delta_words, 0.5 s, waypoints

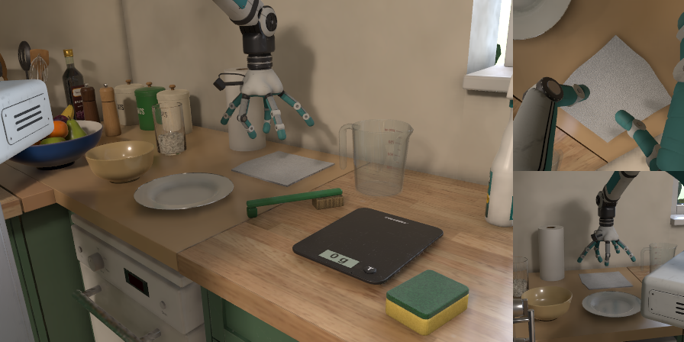R 1 280 1117, 0 100 0, 78 0 63, 102, tips 0 -31 147, 111 -36 130, 18 25 147, -68 94 130, -111 -36 130. Camera 390, -2 32 95, 100 5 0

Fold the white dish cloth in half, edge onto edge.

R right 34 down 45 away 16 tipaway 1 cw 7 close 1t500500500i500500500m500500500r499501499l500500500
